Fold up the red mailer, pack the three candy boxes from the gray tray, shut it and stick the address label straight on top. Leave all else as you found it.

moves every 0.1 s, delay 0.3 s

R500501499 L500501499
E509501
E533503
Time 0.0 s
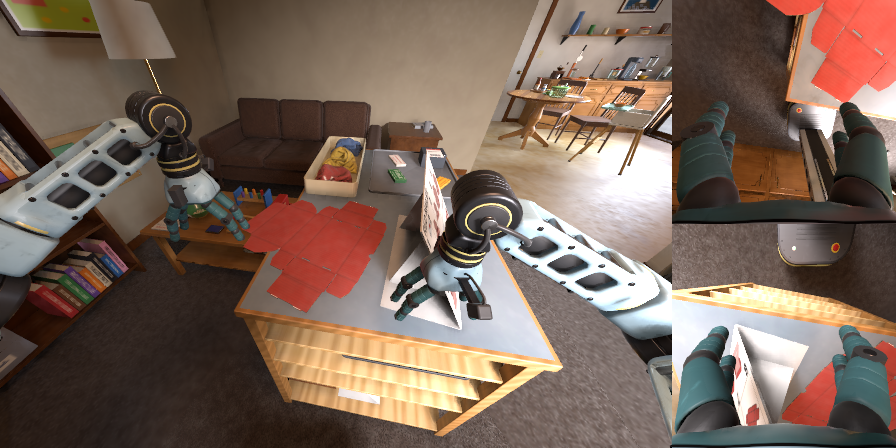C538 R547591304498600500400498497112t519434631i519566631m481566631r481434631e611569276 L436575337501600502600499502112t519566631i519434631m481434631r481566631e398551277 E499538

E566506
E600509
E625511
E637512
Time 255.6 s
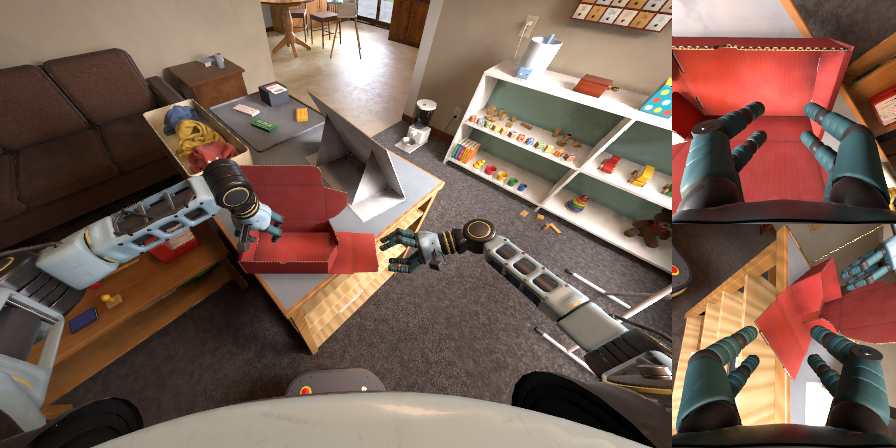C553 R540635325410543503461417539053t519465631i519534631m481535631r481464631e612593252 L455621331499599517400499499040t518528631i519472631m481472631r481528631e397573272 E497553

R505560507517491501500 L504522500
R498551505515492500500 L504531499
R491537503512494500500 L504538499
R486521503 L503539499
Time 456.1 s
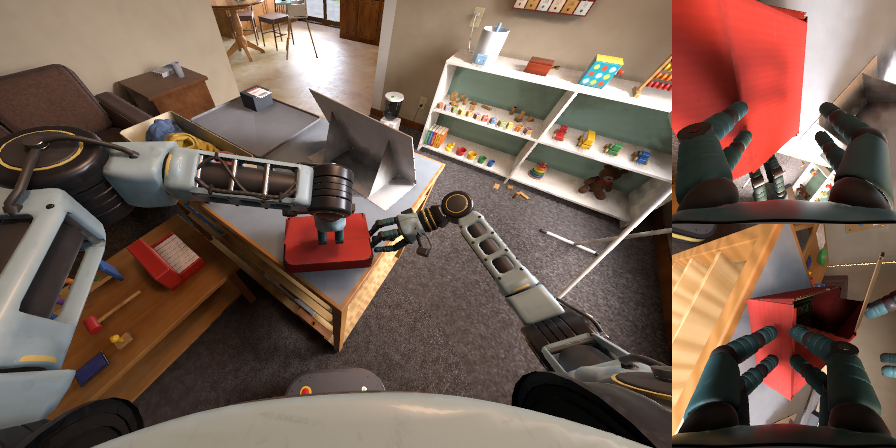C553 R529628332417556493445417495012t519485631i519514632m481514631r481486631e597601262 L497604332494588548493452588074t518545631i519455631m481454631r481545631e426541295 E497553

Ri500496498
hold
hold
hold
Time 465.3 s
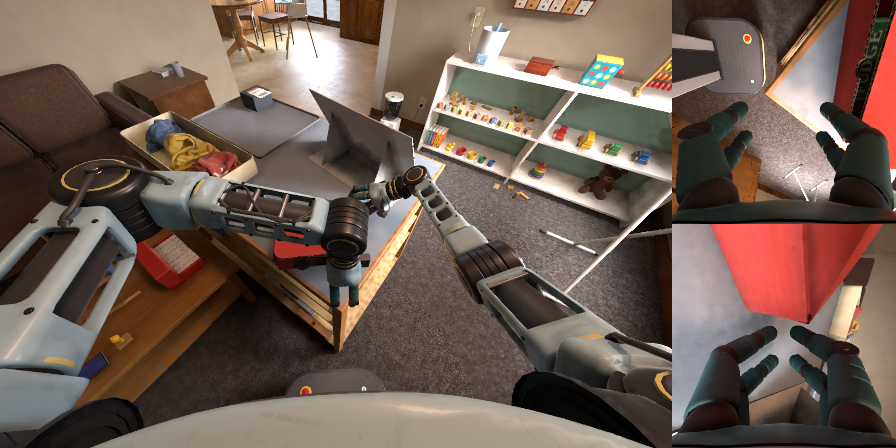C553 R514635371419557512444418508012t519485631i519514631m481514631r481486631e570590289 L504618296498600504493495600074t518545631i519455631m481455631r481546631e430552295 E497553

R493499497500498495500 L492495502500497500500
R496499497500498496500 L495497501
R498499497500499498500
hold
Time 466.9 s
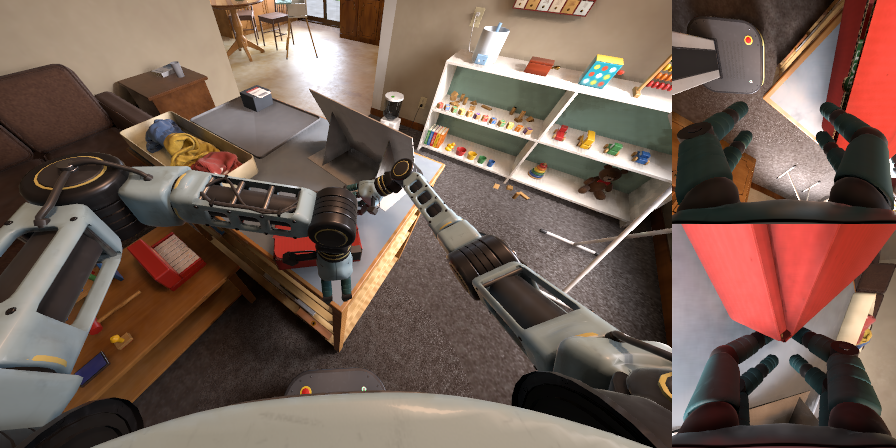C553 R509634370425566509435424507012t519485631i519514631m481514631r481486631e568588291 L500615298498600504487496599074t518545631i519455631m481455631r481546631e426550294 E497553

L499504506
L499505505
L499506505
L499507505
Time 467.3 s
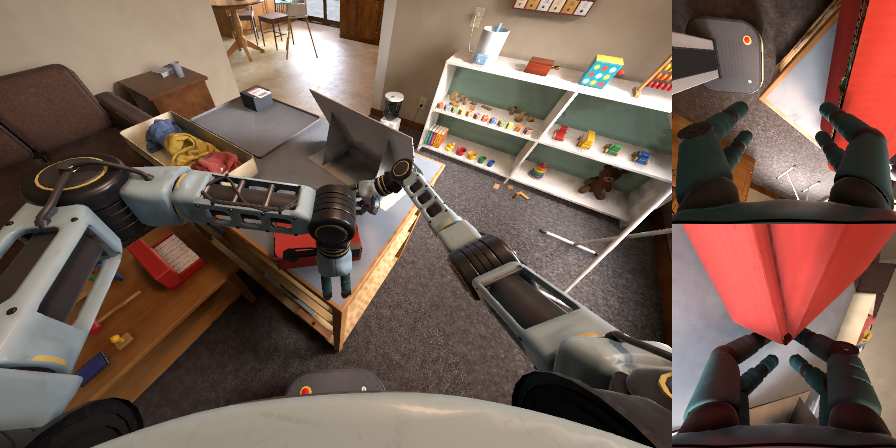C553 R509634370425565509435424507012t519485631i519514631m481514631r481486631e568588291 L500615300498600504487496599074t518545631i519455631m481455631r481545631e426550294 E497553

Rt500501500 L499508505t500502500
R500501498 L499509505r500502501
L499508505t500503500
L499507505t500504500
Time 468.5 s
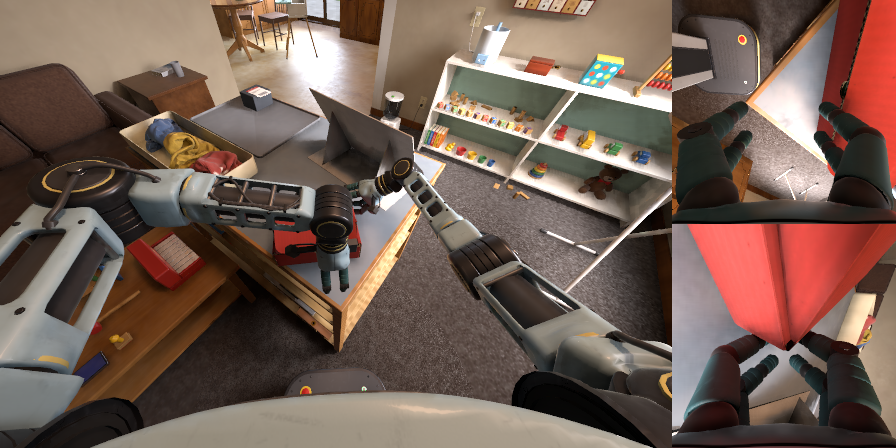C553 R509634370425566508435425506012t518486631i519514631m481514631r481486631e568588291 L499620305498600504487495599073t519544631i519455631m481455631r481544631e426552294 E497553

L499503505t499503500
L499502504
Lr500504500
hold
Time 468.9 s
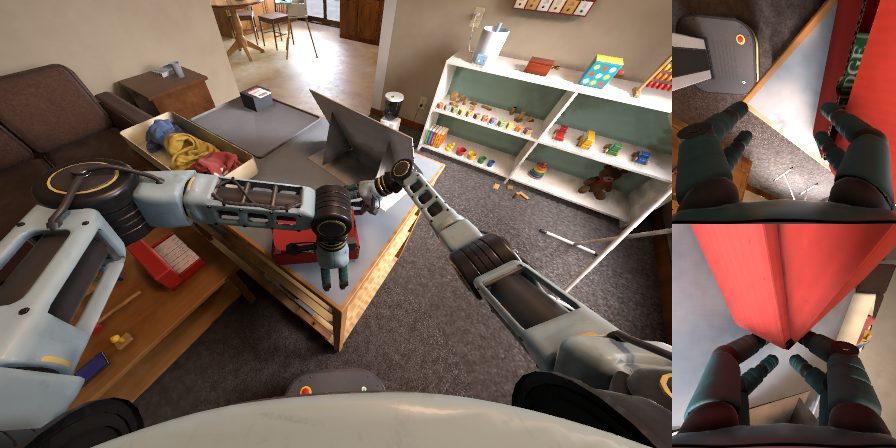C553 R509634370425565508435424506012t518486631i519514631m481514631r481486631e568588291 L499622307498600504487496599075t519546631i519455631m481455631r481545631e427552294 E497553

Lt500501500
Rt501500499
hold
Lt500501500
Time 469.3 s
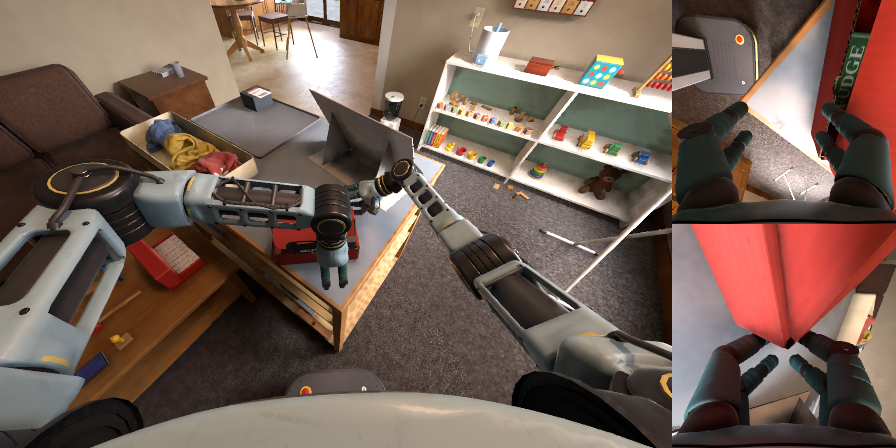C553 R509634370425566508435424506012t519486631i519514631m481514631r481486631e568588291 L499623308498600504487495599076t518547631i519455631m481455631r481545631e426553294 E497553

L500501501t501500500
L500501503500501500500
L499502505
Rt500500501 L499502507500502500500t499500500
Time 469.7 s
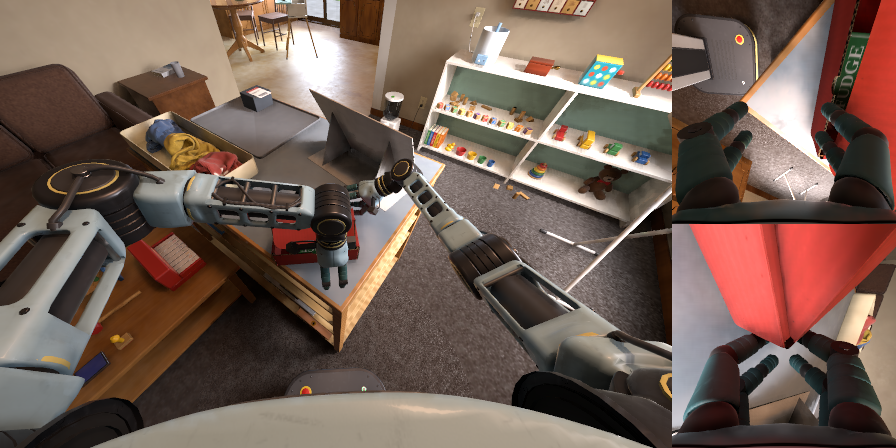C553 R509634370425565508435424507012t519486630i519514631m481514631r481486631e568588291 L499623308498600504487495599075t518546631i519455631m481455631r481545631e426553294 E497553

L499503508t499500500
L499503508r500505500
Rt500501500 L499503508500501500500
L499503508
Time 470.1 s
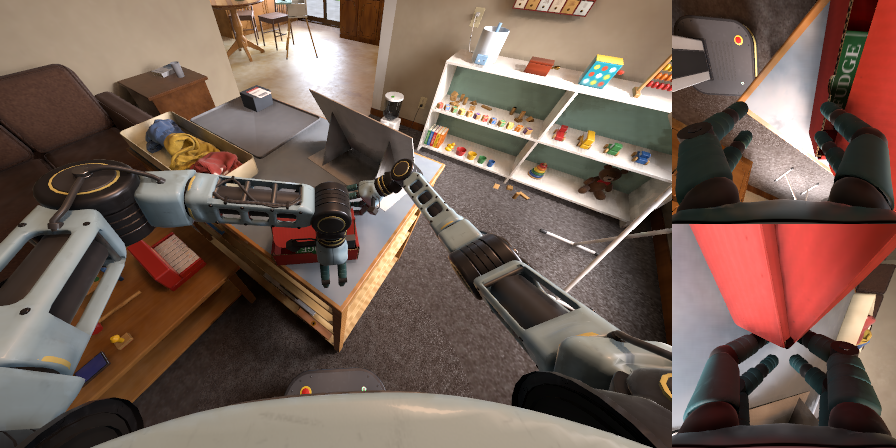C553 R509634370425565508435424507012t519486631i519514631m481514631r481486631e568588291 L499623310498600504488496599074t519545631i519455631m481455631r481545631e427553294 E497553

L499503508
L499502507
L499502506t501500500
hold
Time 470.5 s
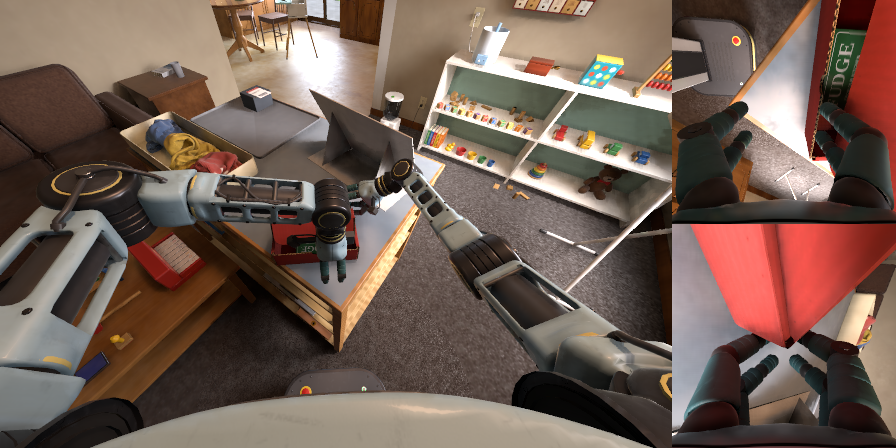C553 R509634370425566508435424507012t519486631i519514631m481514631r481486631e568588291 L498624313498600504489496599074t518545631i519455631m481455631r481545631e427553294 E497553

hold
Lr500504499
hold
Lt499500500
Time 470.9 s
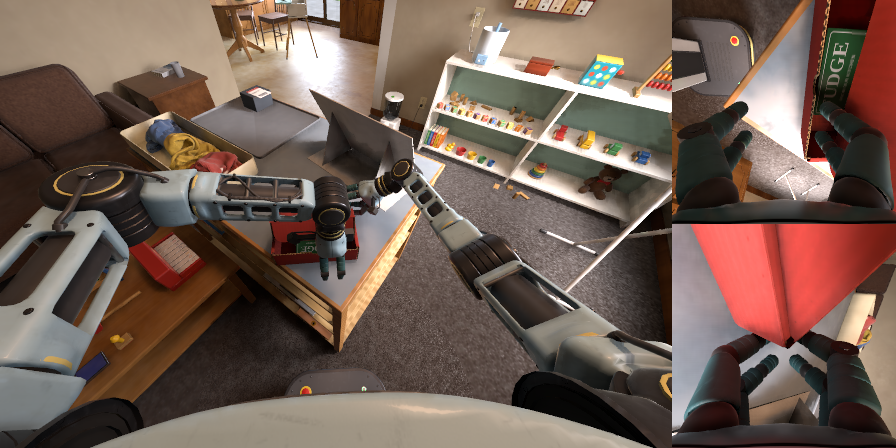C553 R509634370425566508435424507012t519486631i519514631m481514631r481486631e568588291 L498624314498600504489496599074t519545631i519455631m481455631r481545631e427554295 E497553

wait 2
L500500497
L501499494
L501497490
L501496486
Rt500500499 L501495484
L501495483
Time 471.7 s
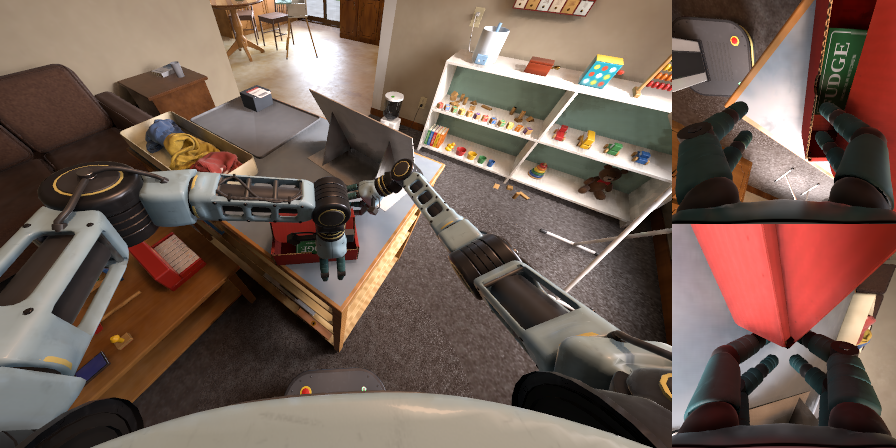C553 R509634370425566508435424507012t519486631i519514631m481514631r481486631e568588291 L498624314498600504490495599074t518545631i519455631m481455631r481546631e427553294 E497553

L501495484r500502500
L501495484r500501500
R500500499 L502495484
Rt500500501 L502495484r500499500
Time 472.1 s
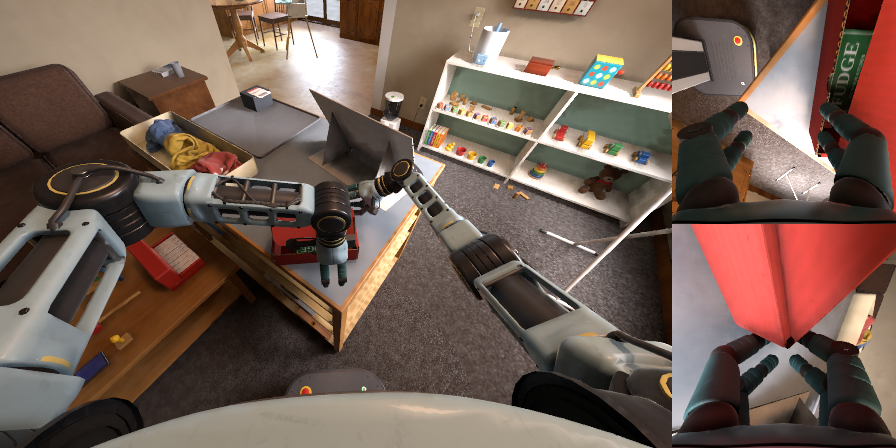C553 R509634370425565508435424507012t519486630i519514631m481514631r481486631e568588291 L499622309498600505490495599074t518545631i519455631m481455631r481548631e426553294 E497553

L502495485
L501495488r500498500
L501492491501500500500
L501487493502500500500r500498500
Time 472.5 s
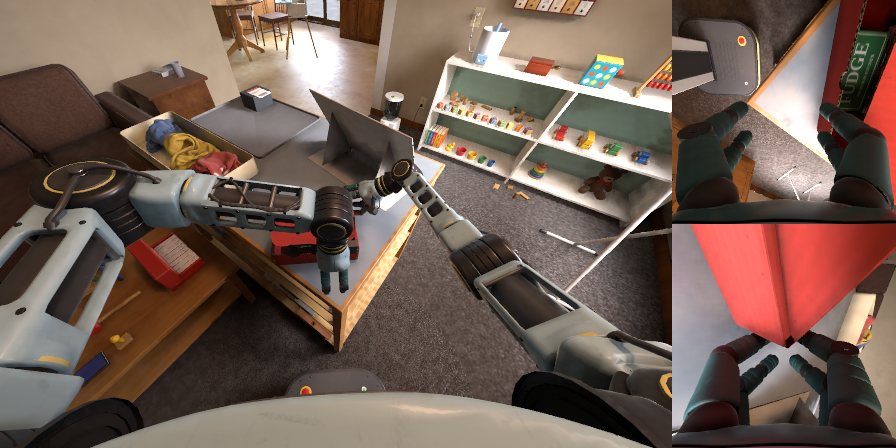C553 R509634370425565508435424507012t519486631i519514631m481514631r481486631e568588291 L500620304498600505490495599074t518545631i519455631m481455631r481548631e426552294 E497553

L502481494504500500500
L501477496505500501500
L501476502507500501500
L499477511507500501500
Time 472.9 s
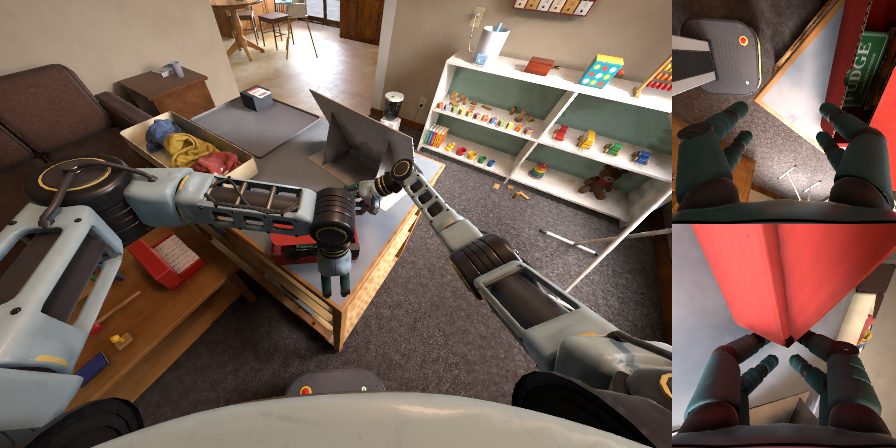C553 R509634370425566508435424507012t518486631i519514631m481514631r481486631e568588291 L500617301498600506489494599074t518545631i519455631m481455631r481546631e426551294 E497553

L498480521508500501500
L497484528508500501500
L497489531509500501500
L496494531509500501500
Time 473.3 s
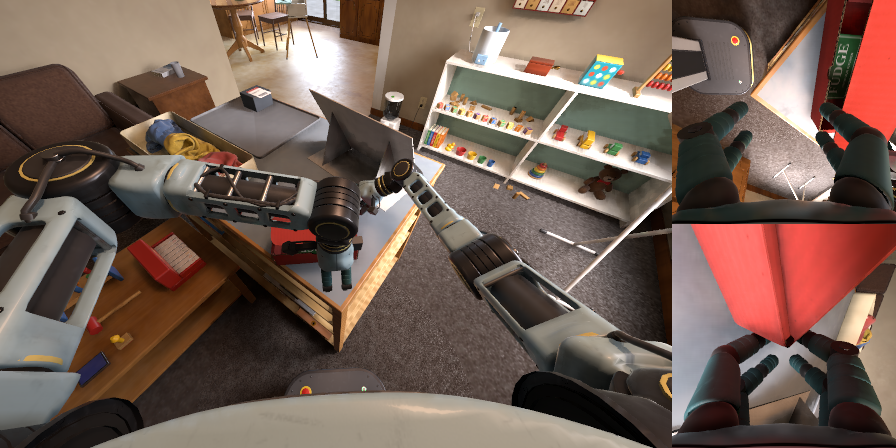C553 R509634370425565508435424507012t518486631i519514631m481514631r481486631e568588291 L500609303497599513490486599074t518545631i519455631m481455631r481545631e427546295 E497553

L496498530509500501500
L496501530508500501500e501494500
Rt500500499 L496503530508500500500
L497504530508500500500
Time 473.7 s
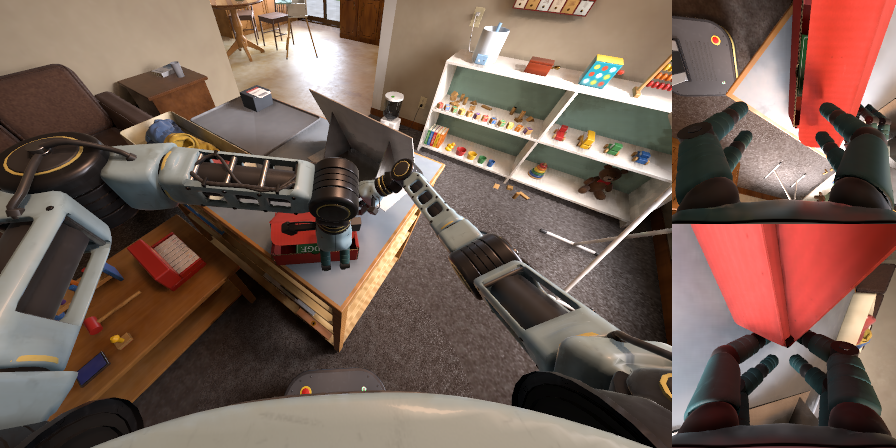C553 R509634370425566508435424507012t518486631i519514631m481514631r481486631e568588291 L499605314496597522490477597074t518545631i519455631m481455631r481545631e426544294 E497553

L497505526507500500500
L498505521506500500500
L498504512
hold
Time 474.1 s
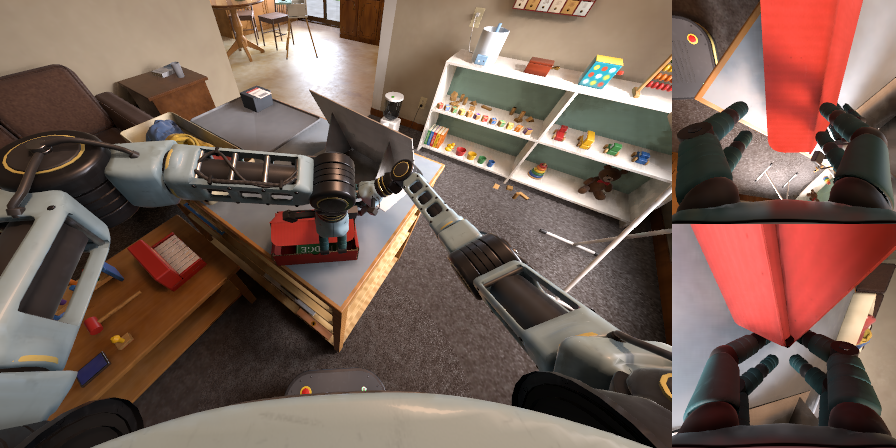C553 R509635370425565509435424507012t518486630i519514631m481514631r481486631e568588291 L498606324495595531490469595074t518545631i519455631m481455631r481545631e427543294 E497553

Rt500500501
hold
Lm500502500
Rt501500500
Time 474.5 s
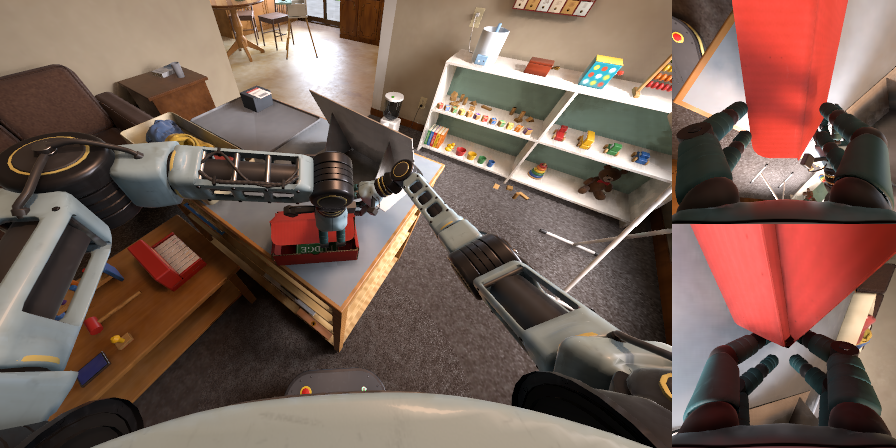C553 R509635370425565509435424507012t518486630i519514631m481514631r481486631e568588291 L498607329495594534490465593074t518545631i519454631m481454631r481545631e427544294 E497553

hold
L500501500500500500500i500502500
L500501500498500500500m500503500
L500503500495500500500
L500504501493501499500i500502501
Rt499501500 L500506501491501499500
L500507501491501499500
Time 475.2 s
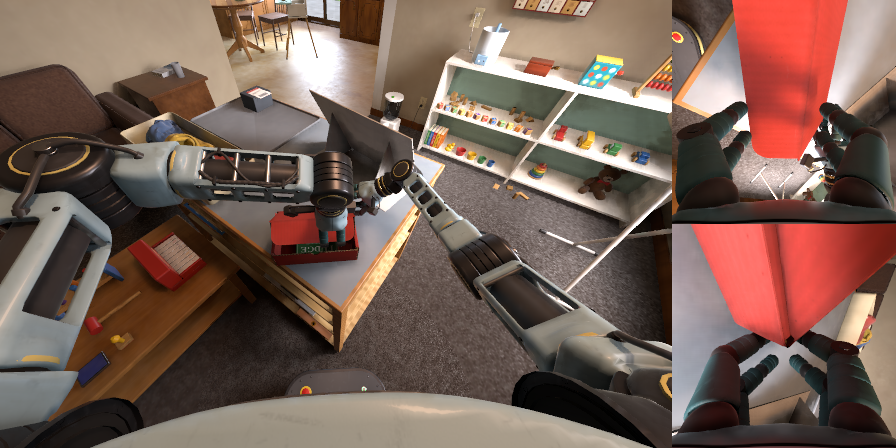C553 R509635370425566509435424507012t519486631i519514631m481514631r481486631e568588291 L498607329495594534490466593074t518545631i519454631m481454631r481545631e427544294 E497553

L500508500493500499500
L500509499498500500500i500501500
L500510499502500500500
L499510499506500500500
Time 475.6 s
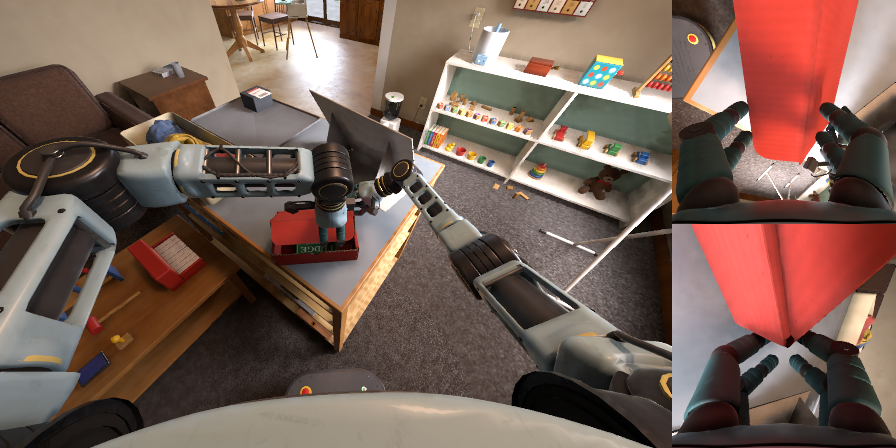C553 R509635370425566508435424507012t518486631i519514631m481514631r481486631e568588291 L498609329496597525491475596073t518545631i519455632m481455631r481545631e427545295 E497553

L499510500507500500500i500499500m500500501
L499510501508500501500m500499500
L499509502507500501500t501500500r500499501
Rt501500500 L500507502506500501500t501499500
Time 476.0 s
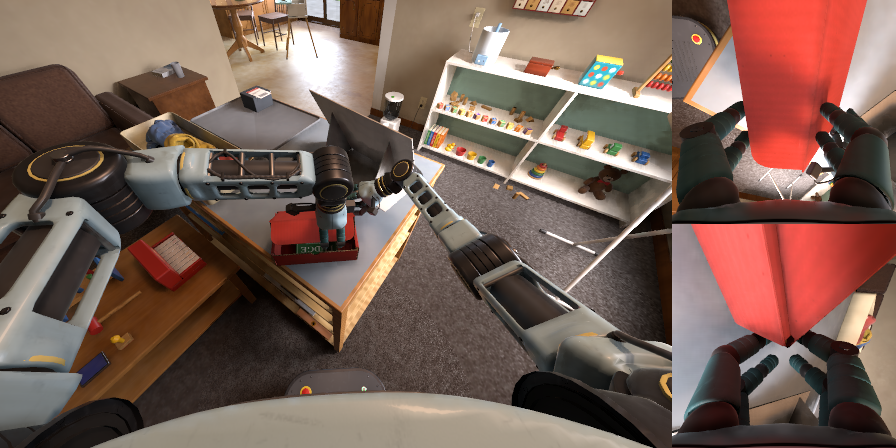C553 R509635370425566508435424507012t518486631i519514631m481514631r481486631e568588291 L498611329496597524491475596073t518545631i519456632m481456631r481545631e428547295 E497553

L499506502504500500500
hold
L499502500
hold
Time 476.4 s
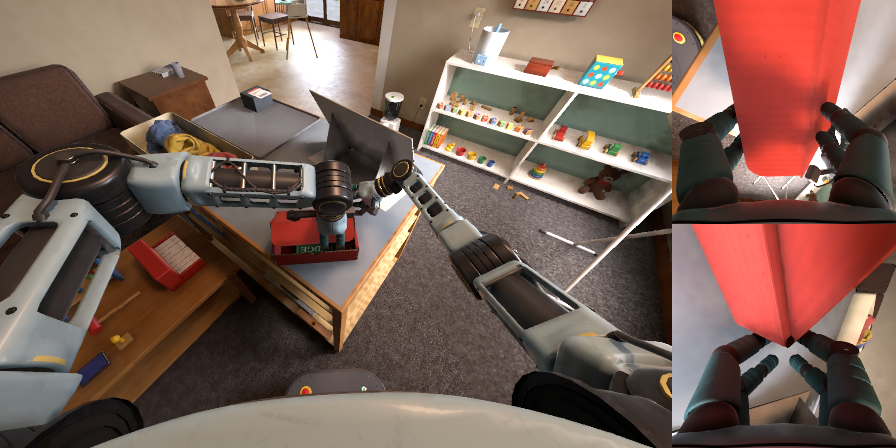C553 R509635370425565509435424507012t518486631i519514631m481514631r481486631e568588291 L498614330495594533491467594074t519546631i519455632m481455631r481546631e428547295 E497553

Li500500499
hold
Lt499499500i500501499
Rt499500499 L500500497
L500498495501500500500
L500496492
L501493489502500500500
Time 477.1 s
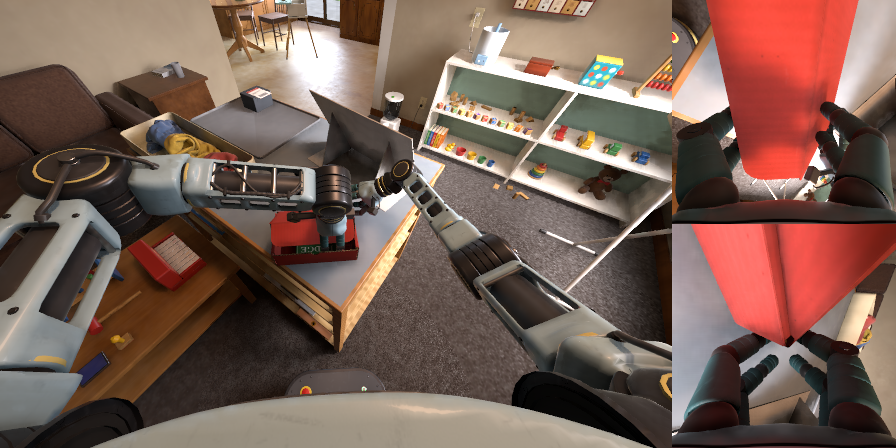C553 R509635370425565508435424507012t519486631i519514631m481514631r481486631e568588291 L498615331495594534491465593074t519545631i519455631m481455631r481545631e428548295 E497553

Rt500500501 L501491487502500500500r500498499
L501490487
L500490489502500501500i500499501r500499500
Rt501500500 L500490491r500501500e499490499
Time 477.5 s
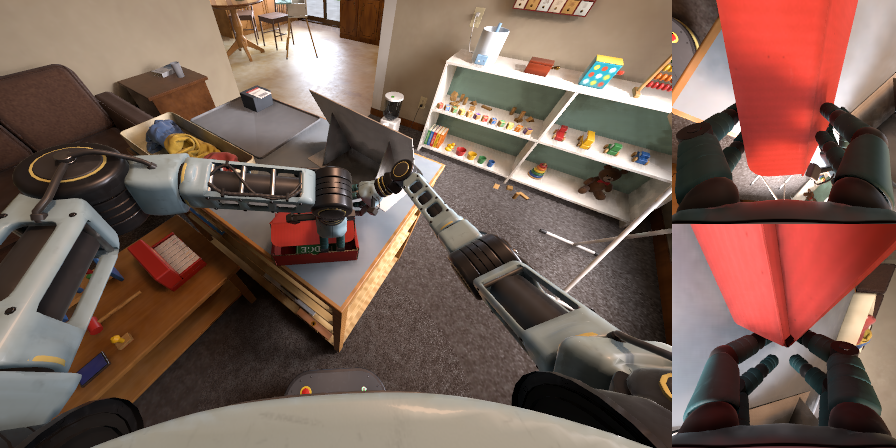C553 R509635370425565508435424507012t518486630i519514631m481514631r481486631e568588291 L498613329495593536491464593073t518545631i519455630m481455631r481545631e427547295 E497553

L500489494
L500488496499500500500
L500488498t500501500
L499491499
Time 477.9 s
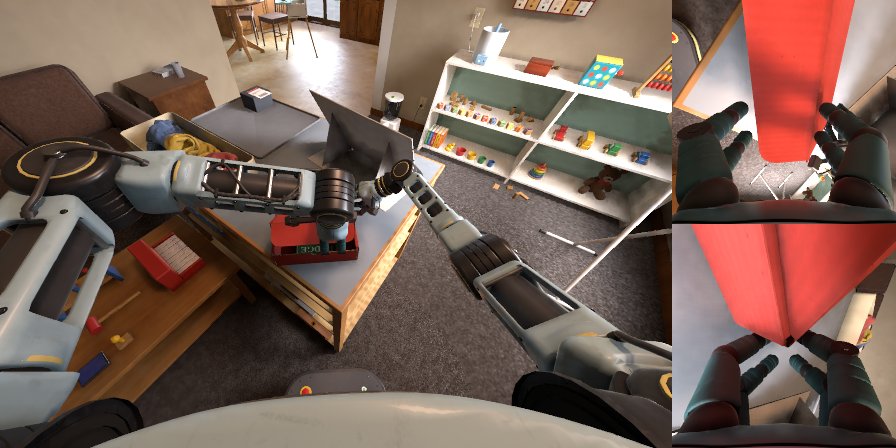C553 R509635370425565508435424507012t518486631i519514631m481514631r481486631e568588291 L498610326495592538491462592074t518545631i519455631m481455631r481544631e427545294 E497553

L499494499
hold
L500500499
hold
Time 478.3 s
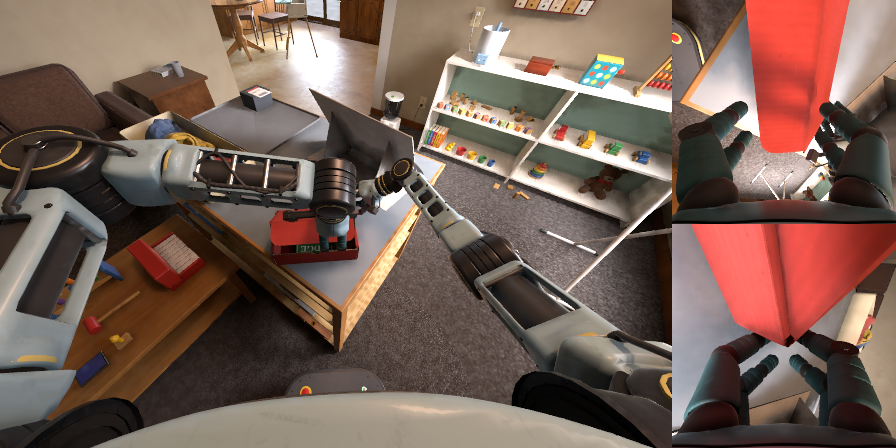C553 R509634370425566508435424507012t519486631i519514631m481514631r481486631e569588291 L498605325495593537491463592074t518545631i519454631m481455631r481545631e427542294 E497553

hold
Rt499500500 L500501500
L499501501
L499502503
L499503505
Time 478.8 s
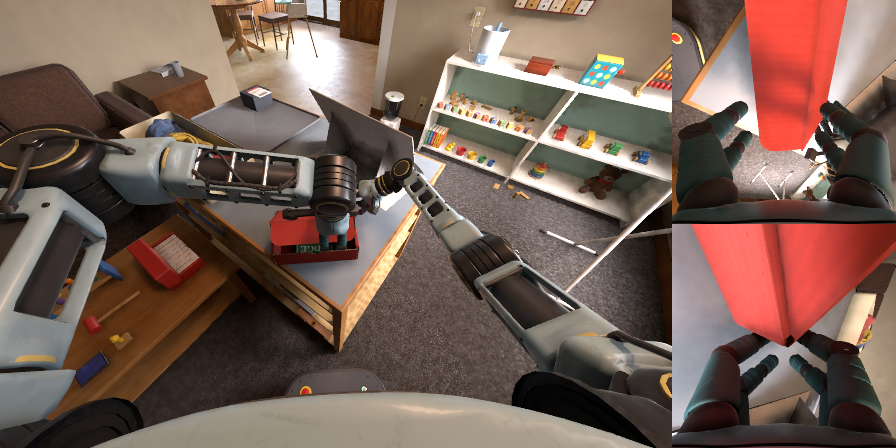C553 R509634370425565509435424507012t519486631i519514631m481514631r481486631e569588291 L498604325495593537491463592075t518545631i519454631m481455631r481545631e427541294 E497553

L499504506
L499505506
Rt501500500 L499505506
L499505505
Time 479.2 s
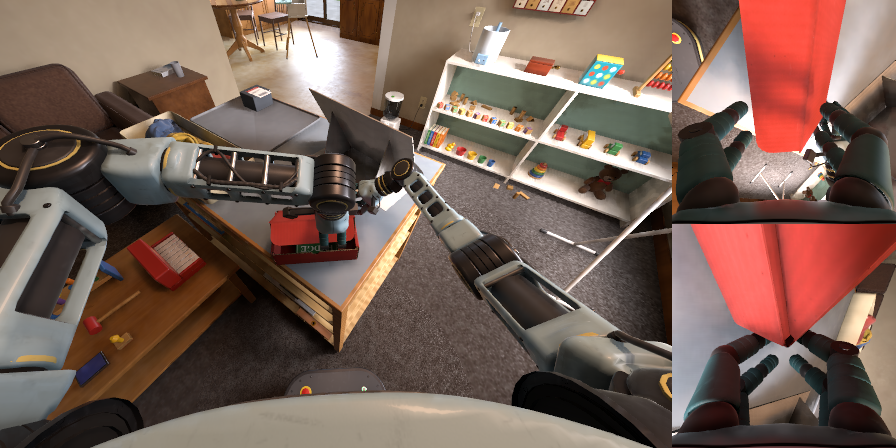C553 R509634370425566509435424507012t518486631i519514631m481514631r481486631e569588291 L498605326495593537491463592075t518545631i519454631m481455631r481545631e427542294 E497553

L499505505i500501500
L499506504
L499508503
L499509501i500502499
